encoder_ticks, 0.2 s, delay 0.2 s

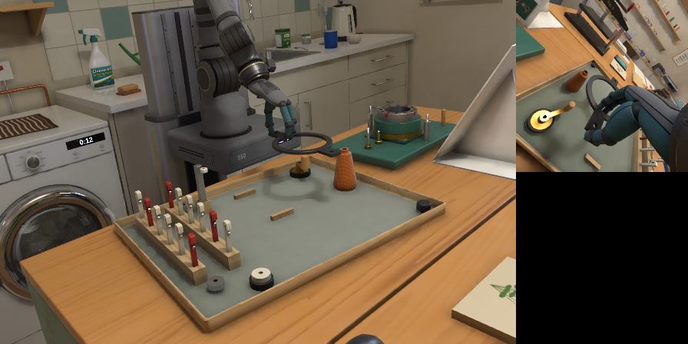R joints 2 -8 -23 133 26 21 -42, 412 -116 983, 1 0 -100, 100 -9 1, 41, tips 13 11 104, 18 65 105, 4 66 105. Torso joints 536. Base. Camera 1107 -754 1264, -72 59 -36, 66 75 -9
2074,1952,1790,3562,2343,2289,1572,41,13,11,104,18,65,105,4,66,105,536,0,0,2048

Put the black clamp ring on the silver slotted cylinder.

2125,1925,2121,3543,2022,2311,2108,27,14,31,101,18,53,103,4,59,103,536,0,0,2048
